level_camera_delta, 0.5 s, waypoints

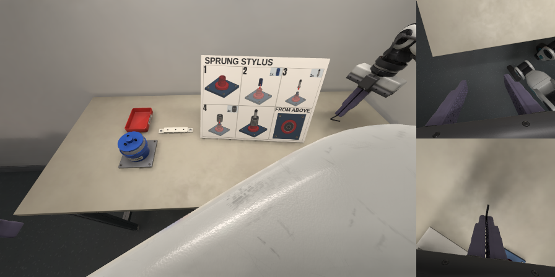R 534 410 439, -6 100 -3, 47 0 -88, 3. L -406 318 28, 0 100 0, 100 0 2, 75. Base. Head -30 53. Camera 491, 0 80 60, 100 0 0

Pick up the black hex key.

R434446476497482508497 L500500500500500500460 B500500500 E500500
